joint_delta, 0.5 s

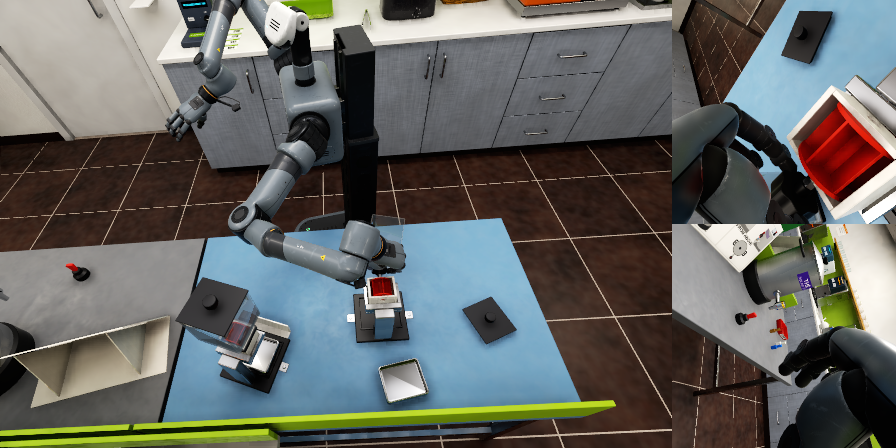R joints 148 69 -119 132 -115 46 -127, 477 -49 1018, 54 -25 -80, 66 72 22, 86, tips 16 -4 124, 28 98 125, 6 98 124, -17 98 121. L joints 59 49 108 100 -105 -93 24, -40 586 921, 17 -35 -92, 97 -10 22, 22, tips 15 -18 123, 26 -69 125, 6 -45 64, -14 -43 56. Torso joints 530. Base. Camera 118 1032 1707, -7 -62 -78, -98 20 -7

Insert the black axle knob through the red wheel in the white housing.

R500498501499500500500499t500500500i500499500m500499500r500500500 L496512501470501496517485t503483497i498519495m500500500r500501501 B500500500
